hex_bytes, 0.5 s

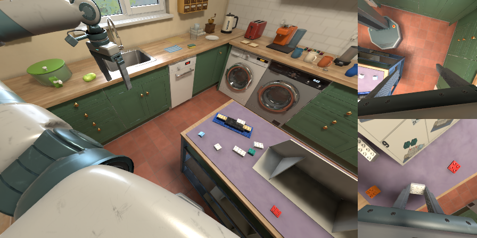R 884 635 52, 0 100 0, 11 0 99, 46. L -290 330 497, 0 100 0, -86 0 51, 128. Base. Camera 1535, 0 78 63, 100 0 0

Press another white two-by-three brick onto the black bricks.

B36A515EE8068119FEB738047FF7FE800800800000800800800
